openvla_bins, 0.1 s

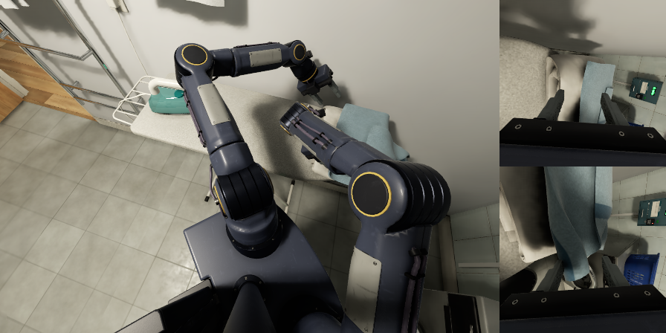R 281 -13 650, 71 50 50, 64 -15 -76, 64. L 294 -256 755, 73 42 54, 64 -14 -76, 62. Camera 1584, 0 -44 -90

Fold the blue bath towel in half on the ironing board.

128 128 128 128 128 128 147 128 128 128 128 128 128 143
